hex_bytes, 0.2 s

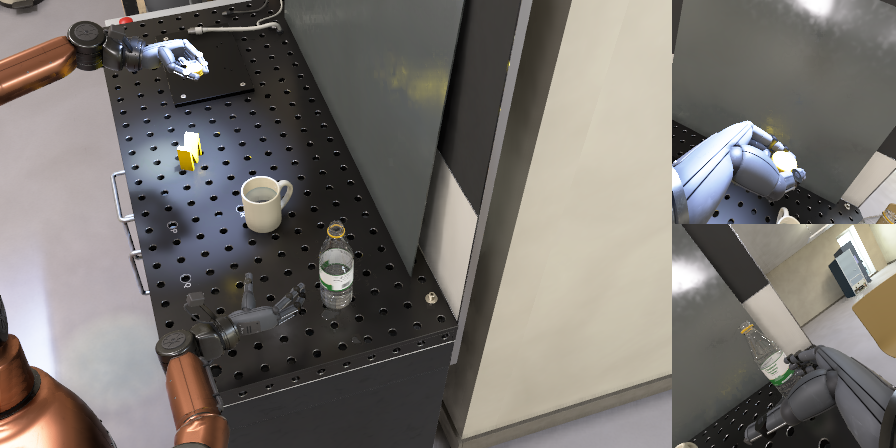R -118 1148 864, 27 5 96, 96 0 -27, 81, tips 13 -10 103, 18 89 104, 3 90 105, -11 90 102. L -259 925 1194, 76 28 -58, -60 0 -80, 8, tips 15 -22 103, 15 -46 104, 5 -39 51, -8 -37 46. Camera 1260, 0 75 66, 100 0 0

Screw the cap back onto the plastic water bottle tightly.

83997977473A84E811000800800800800800800800800800800800800800800800800800800FF6800800800800800800800800800800800800
